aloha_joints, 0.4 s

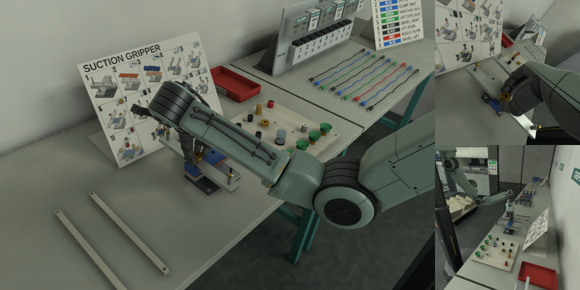R joints 44 26 83 -42 -108 83, 387 -486 106, -2 -5 -100, -77 -64 5, 25, tips 18 33 149, 31 77 150, 8 77 150, -13 52 67. Torso joints 749. Base. Camera 611 142 669, -32 -71 -62, -93 36 6
[0.769, 0.458, 1.452, -0.733, -1.881, 1.443, 0.22, 0.018, 0.033, 0.149, 0.031, 0.077, 0.150, 0.008, 0.077, 0.150, -0.013, 0.052, 0.067, 0.749, 0.000, 0.000, 0.000]

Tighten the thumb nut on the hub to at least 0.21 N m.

[0.769, 0.456, 1.457, -0.734, -1.878, 1.433, 0.28, 0.019, 0.029, 0.149, 0.031, 0.080, 0.150, 0.008, 0.080, 0.150, -0.013, 0.051, 0.070, 0.749, 0.000, 0.000, 0.000]
